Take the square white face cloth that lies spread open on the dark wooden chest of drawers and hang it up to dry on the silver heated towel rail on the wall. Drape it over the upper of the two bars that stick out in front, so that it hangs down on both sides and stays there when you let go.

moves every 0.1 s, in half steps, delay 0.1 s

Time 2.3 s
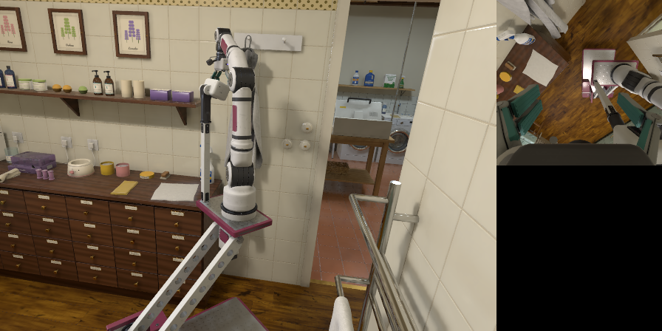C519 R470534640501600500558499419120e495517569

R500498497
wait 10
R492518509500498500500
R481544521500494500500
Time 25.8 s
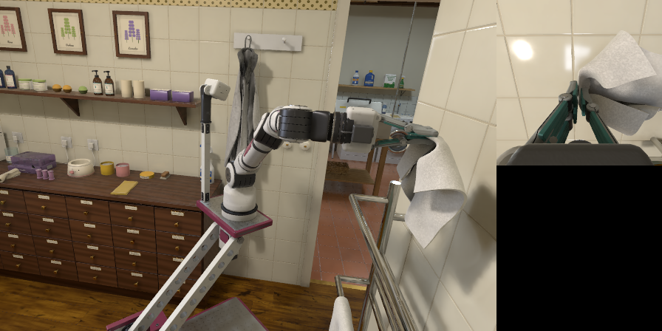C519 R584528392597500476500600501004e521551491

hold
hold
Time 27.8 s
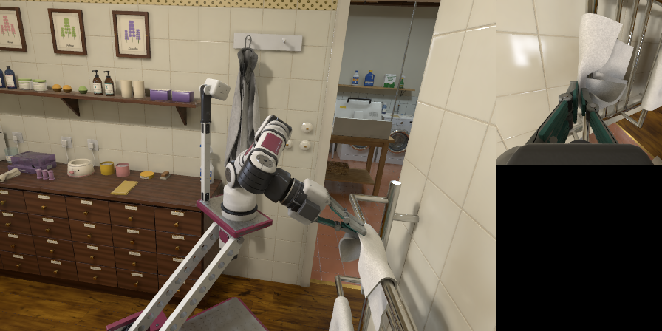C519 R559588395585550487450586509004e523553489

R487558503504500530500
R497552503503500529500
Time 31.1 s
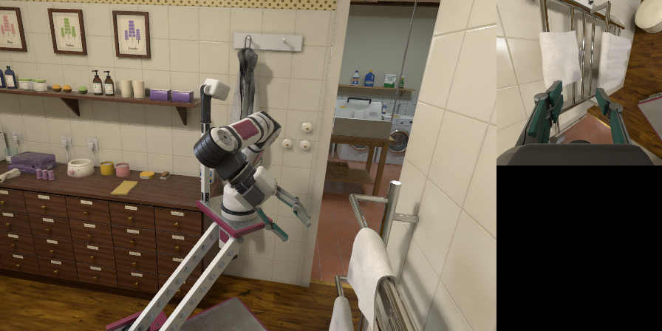C519 R527584400573567488434574511057e513550489

hold
hold
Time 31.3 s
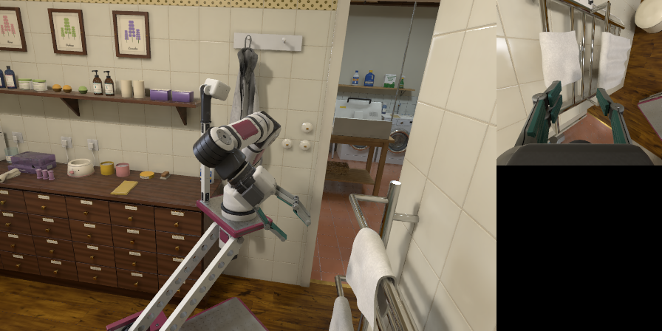C519 R527584400573567488434574511060e513550489

hold
hold
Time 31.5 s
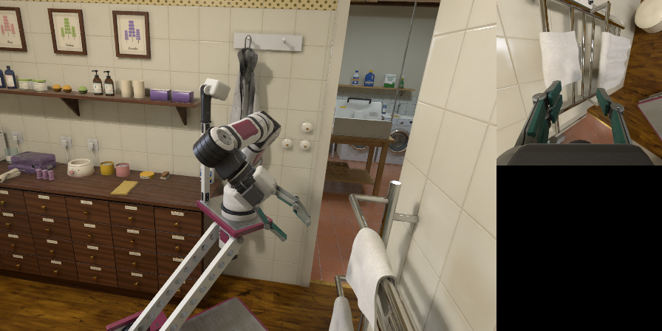C519 R527584400573567488434574511060e513550489

hold
hold
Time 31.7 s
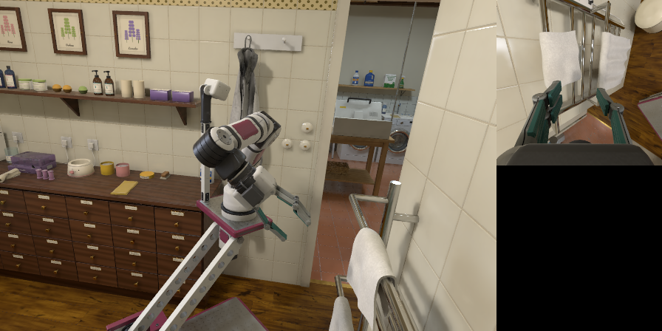C519 R527584400573567488434574511060e513550489

hold
hold
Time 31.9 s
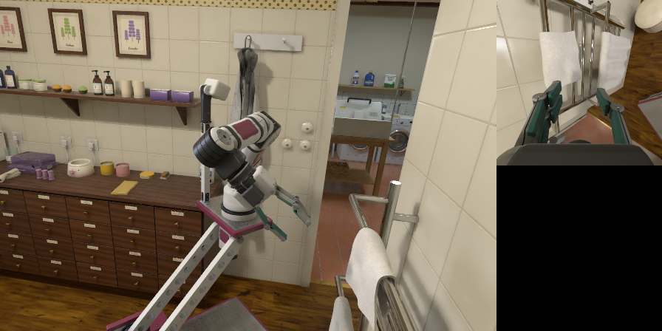C519 R527584400573567488434574511060e513550489

hold
hold
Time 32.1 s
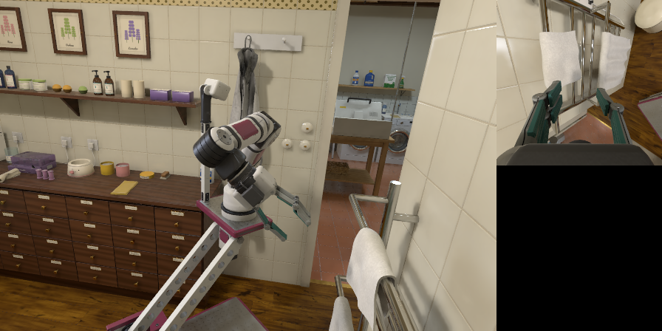C519 R527584400573567488434574511060e513550489

hold
hold
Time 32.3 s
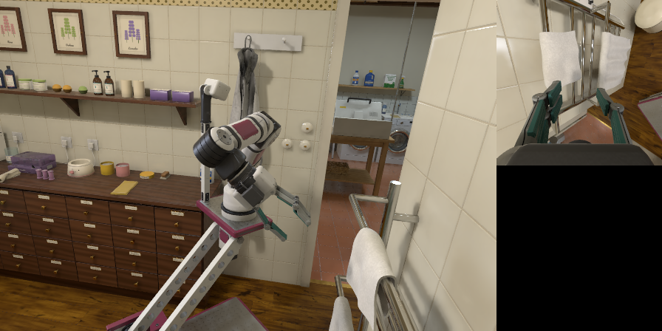C519 R527584400573567488434574511060e513550489

hold
hold
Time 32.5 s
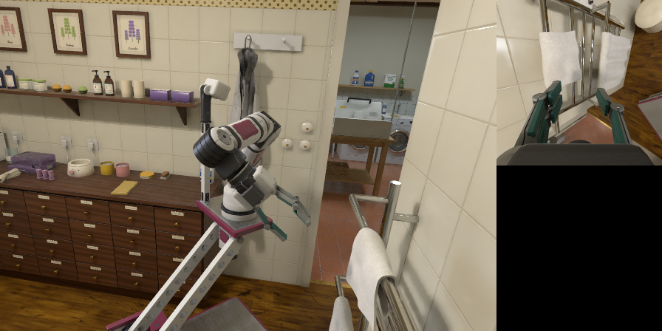C519 R527584400573567488434574511060e513550489

hold
hold
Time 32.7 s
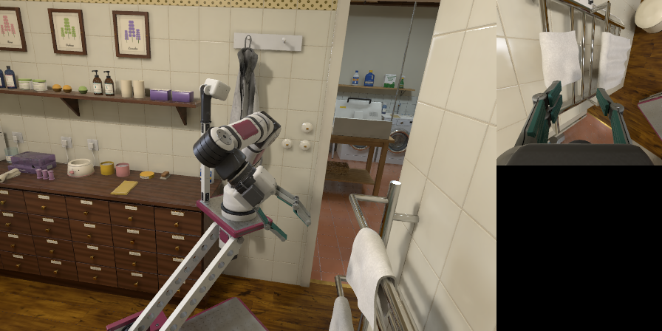C519 R527584400573567488434574511060e513550489

done
